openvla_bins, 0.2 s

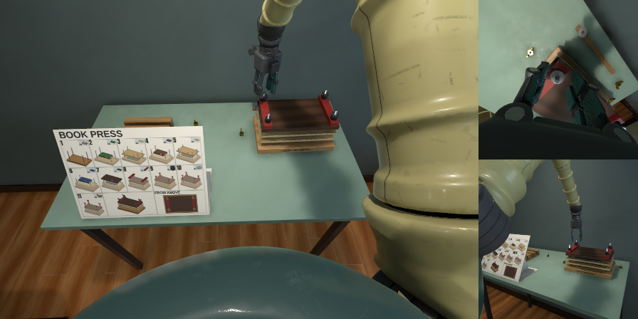R 98 -269 885, 0 62 79, 87 -39 30, 44. Head -14 52. Camera 723, 0 -62 -79

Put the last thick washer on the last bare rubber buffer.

126 103 121 128 127 127 99 128 128
